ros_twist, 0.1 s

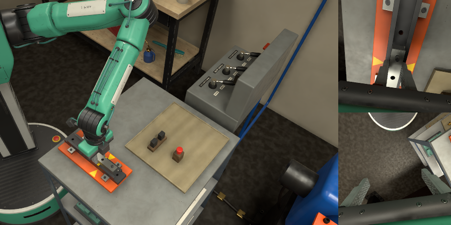R 424 -55 263, 0 0 -100, 0 100 0, 110. L 513 319 58, 0 0 -100, -43 90 0, 23. Camera 1058 206 990, -52 36 -77, 45 88 11

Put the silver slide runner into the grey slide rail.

right_twist: {linear: {x: 0.000, y: 0.001, z: 0.000}, angular: {x: 0.00, y: 0.00, z: 0.00}}
right_gripper: {position: 0.110}
left_twist: {linear: {x: -0.004, y: -0.004, z: 0.000}, angular: {x: 0.00, y: 0.00, z: 0.00}}
left_gripper: {position: 0.000}
